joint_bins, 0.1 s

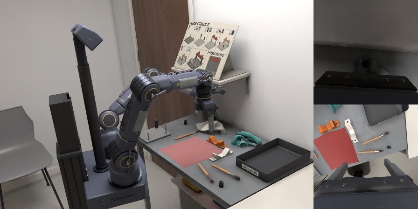R joints -6 19 11 85 -23 83 21, 463 -188 242, 0 0 -100, 0 -100 0, 110. L joints -2 56 -11 63 -30 30 30, 730 283 42, 53 14 -84, 26 -97 0, 19. Torso joints 430. Base. Camera -104 -1548 913, 23 91 -35, 95 -28 -11

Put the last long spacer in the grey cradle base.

128 128 128 128 128 128 128 255 128 125 128 130 128 129 128 24 128 128 128 128
